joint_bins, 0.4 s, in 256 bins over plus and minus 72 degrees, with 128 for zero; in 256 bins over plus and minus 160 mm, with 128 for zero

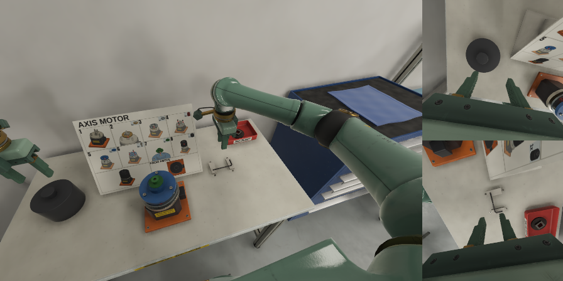R joints 70 34 -69 87 110 -118 0, 510 -196 179, 0 0 -100, 100 -3 0, 30. L joints 100 53 -109 78 124 -92 50, 524 385 215, 0 0 -100, -3 -100 0, 62. Torso joints 410. Base. Camera 120 -25 629, 66 -21 -72, -31 -95 0

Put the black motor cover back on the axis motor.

128 128 128 128 128 128 128 71 115 124 127 110 124 142 109 143 127 128 128 128
